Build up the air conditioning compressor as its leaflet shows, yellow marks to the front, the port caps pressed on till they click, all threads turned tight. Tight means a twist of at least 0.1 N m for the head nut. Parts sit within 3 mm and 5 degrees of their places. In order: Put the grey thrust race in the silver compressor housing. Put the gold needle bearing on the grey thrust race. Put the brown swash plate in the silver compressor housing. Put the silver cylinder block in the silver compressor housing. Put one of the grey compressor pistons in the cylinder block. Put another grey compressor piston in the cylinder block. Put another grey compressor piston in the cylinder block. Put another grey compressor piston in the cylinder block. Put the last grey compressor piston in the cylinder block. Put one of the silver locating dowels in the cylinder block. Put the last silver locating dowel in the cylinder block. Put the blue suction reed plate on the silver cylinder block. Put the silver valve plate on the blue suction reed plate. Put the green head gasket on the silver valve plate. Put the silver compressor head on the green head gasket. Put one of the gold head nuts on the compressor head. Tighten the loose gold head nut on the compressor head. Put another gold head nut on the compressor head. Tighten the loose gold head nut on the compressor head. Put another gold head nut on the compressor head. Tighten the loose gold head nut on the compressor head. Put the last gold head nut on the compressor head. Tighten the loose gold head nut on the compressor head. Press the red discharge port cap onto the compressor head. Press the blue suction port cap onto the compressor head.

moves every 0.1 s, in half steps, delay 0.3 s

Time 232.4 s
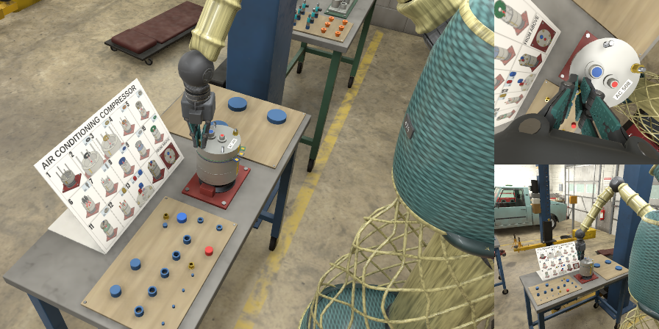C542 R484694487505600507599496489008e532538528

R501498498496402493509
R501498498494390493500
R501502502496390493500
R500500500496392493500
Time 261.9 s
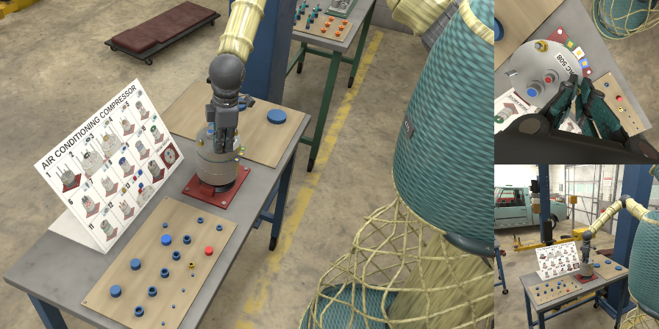C542 R500694481500600500504500400008e538571574

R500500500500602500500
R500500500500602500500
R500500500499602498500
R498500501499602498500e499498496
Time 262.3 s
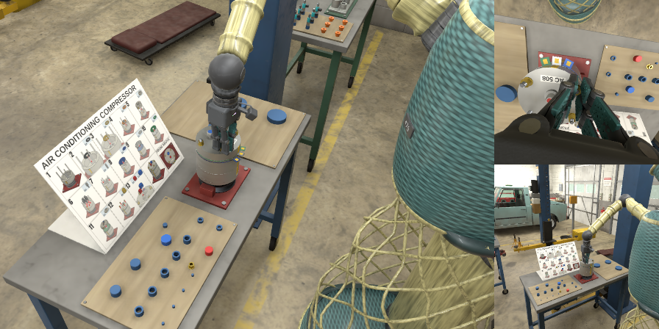C542 R500694481500600500440499420008e538570574

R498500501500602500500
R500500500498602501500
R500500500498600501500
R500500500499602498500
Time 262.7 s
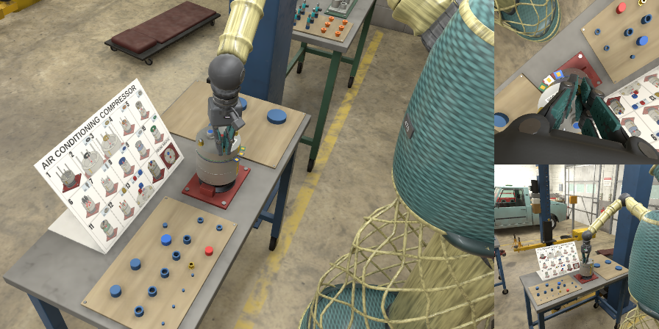C542 R500694481500600500401500486008e537568572

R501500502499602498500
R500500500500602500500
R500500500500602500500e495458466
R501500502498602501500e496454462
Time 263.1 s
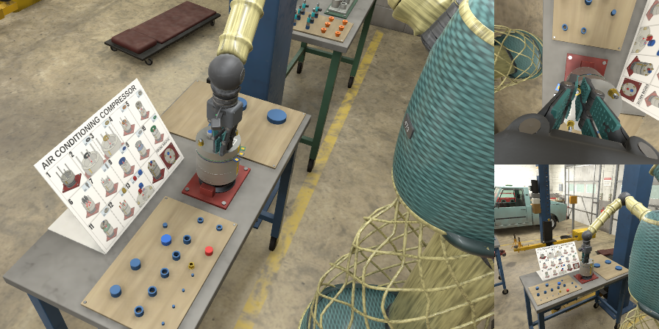C542 R500694481500600500420500560008e537566570

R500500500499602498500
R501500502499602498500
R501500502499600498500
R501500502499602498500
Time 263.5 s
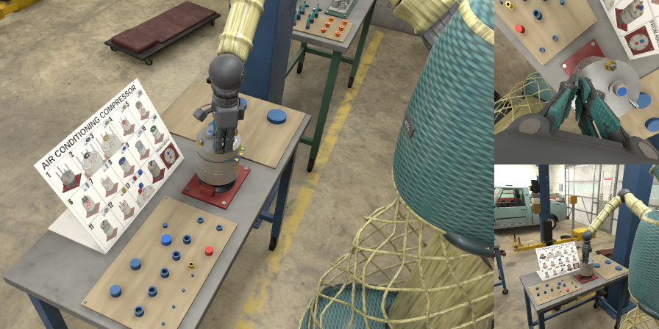C542 R500694481500600500495500600008e536558564

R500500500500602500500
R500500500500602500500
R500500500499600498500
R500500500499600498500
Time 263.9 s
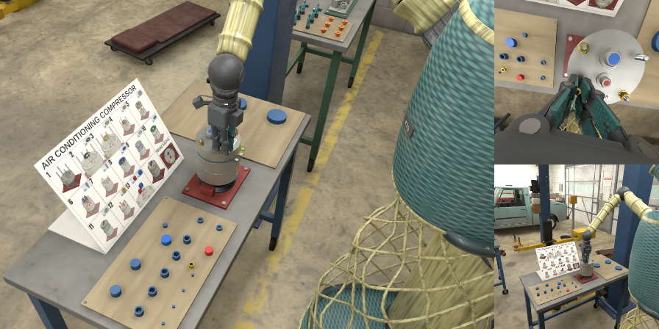C542 R500694481500600500559500580008e536555561

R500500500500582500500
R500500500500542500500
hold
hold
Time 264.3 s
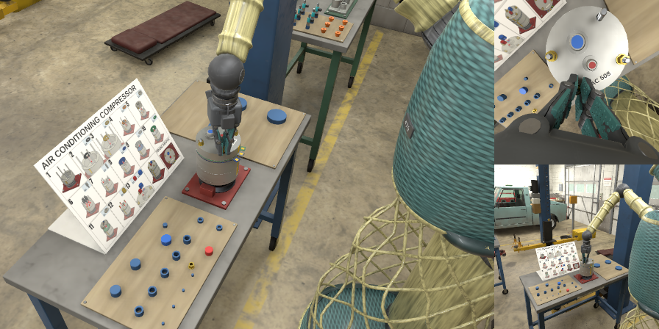C542 R500694481500600500598500518008e536549555

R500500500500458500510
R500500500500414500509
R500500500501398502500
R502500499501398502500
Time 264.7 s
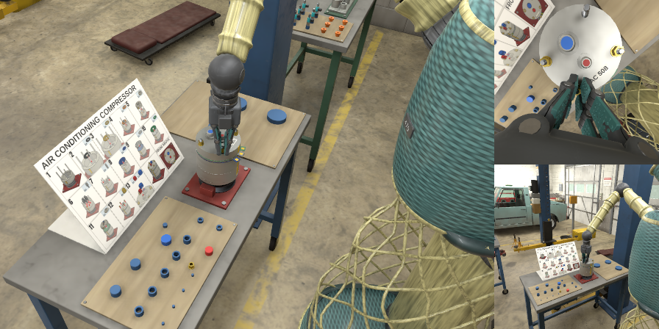C542 R500694481500600500599500512008e536548553

R501500498502400501500
R499498498502400501500
R499498498500398500500
R502500499500398500500e505534532
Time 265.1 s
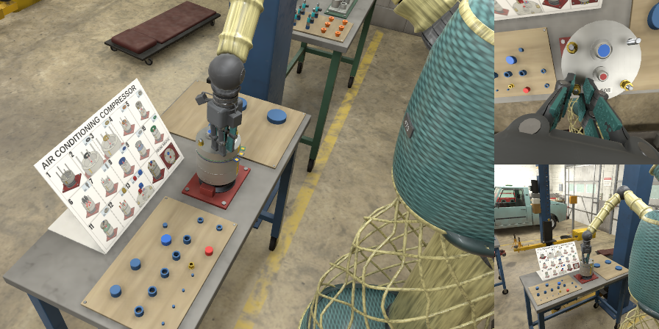C542 R500694481500600500556500583017e536554560

R502500501501398502500e505538534
R500500500501400502500
R499500498500400500500
R499500498502398499500
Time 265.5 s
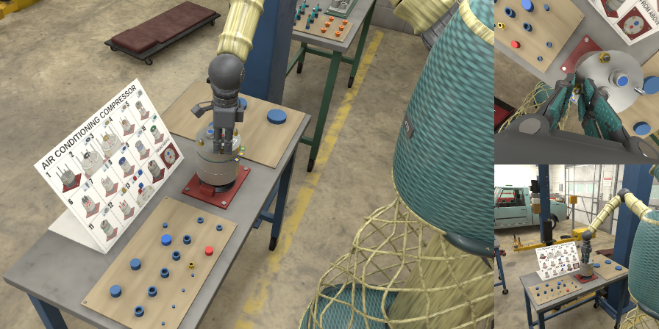C542 R500694481500600500480500598017e537560566

R499500498502398501500
R502500499501398502500
R502500499500398500500
R500500500500400500500
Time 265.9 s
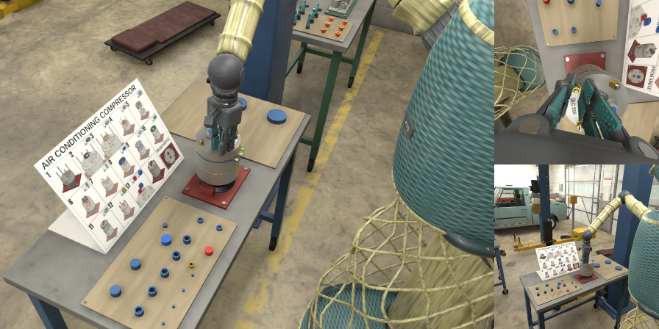C542 R500694481500600500423500564017e537563568

R500500500501400502500
R499500498501398502500
R501500498502398501500
R500500500502398501500e501514510
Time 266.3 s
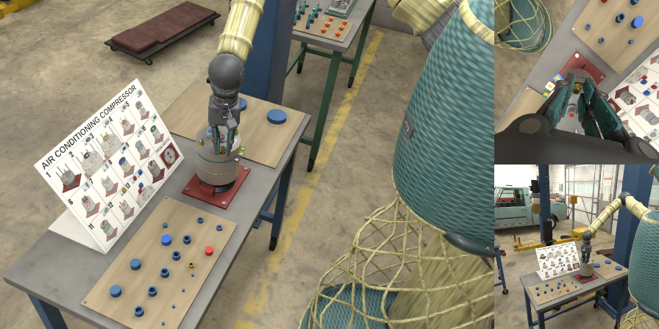C542 R500694481500600500402500482017e538566571

R500500500500398500500
R500500500500400500500
R500498500501400502500
R501498498501398502500
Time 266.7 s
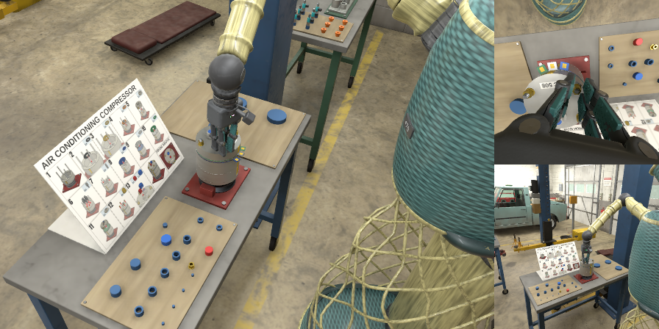C542 R500694481500600500444500417017e538569573

R501500498502398501500
R500500500502398501500
R500500500500400500500
R500500500500418500500
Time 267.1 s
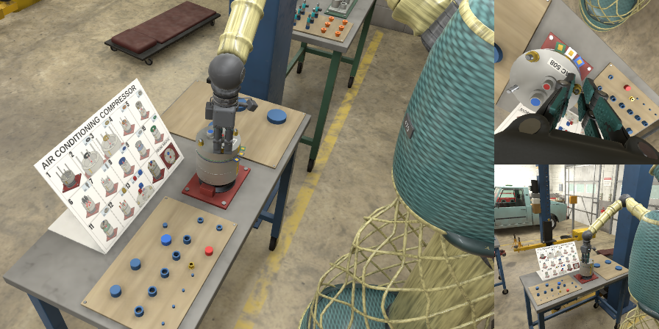C542 R500694481500600500508500400017e538570573

R499500498500458500500
R501500498
hold
hold
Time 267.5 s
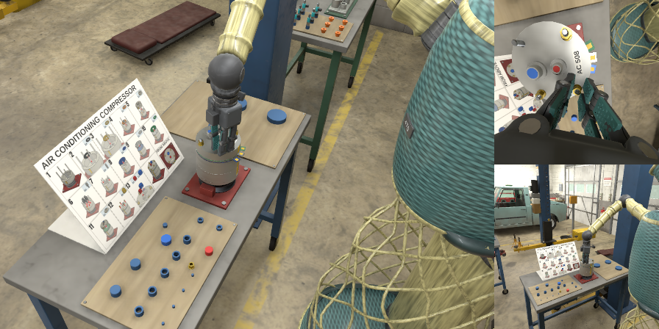C542 R500694481500600499568500427017e538571574

R500498500500544500483e500502500
R500498500500586500500
R501500498500600500500
R500500500499602498500
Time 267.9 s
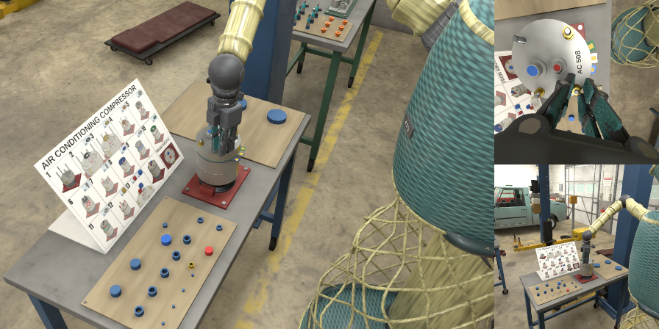C542 R500694481500600500558500418016e538571574

R500500500499602498500
R502500499499602498500
R502500499499600498500e499496498
R502500499499602498500
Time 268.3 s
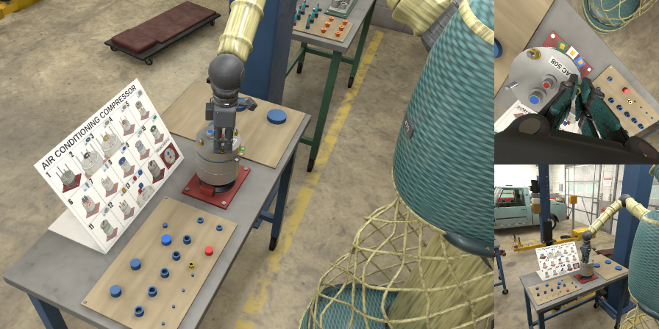C542 R500694481500600500494500400008e538570573

R500500500498602501500
R500500500498602501500
R500500500499600498500
R500500500499602498500
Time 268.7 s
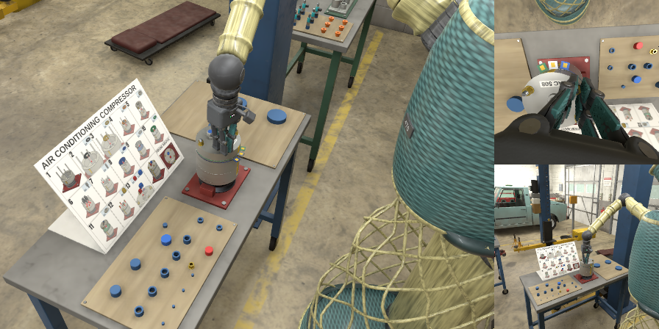C542 R500694481500600500425500434008e537568572

R500500500499602498500
R502500499498600499500e499464473
R502498499498602501500
R500498500500602500500e498464469
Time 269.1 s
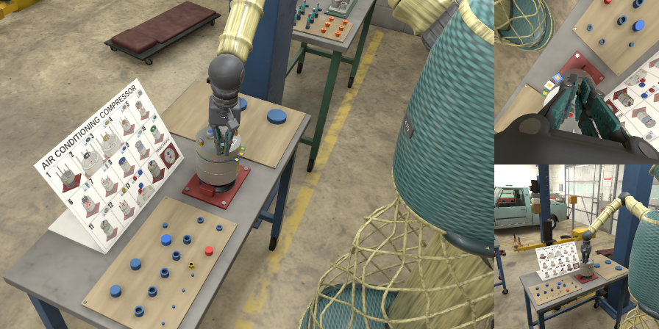C542 R500694481500600500400500506008e537566570

R500498500499602498500
R500498500499602498500
R500498500499602498500
R500498500499602498500
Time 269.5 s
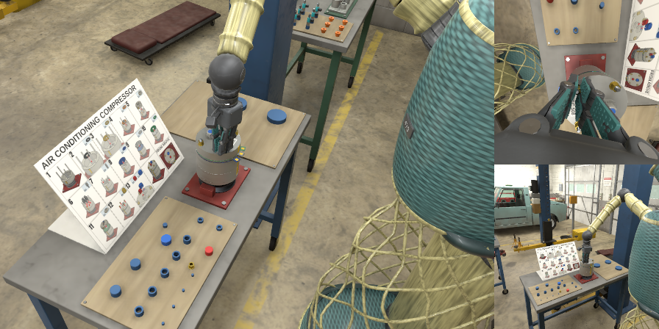C542 R500694481500600499433500574008e537558564

R500498500500602500500
R500498500500600500500
R499498498499602498500
R499498498499602498500
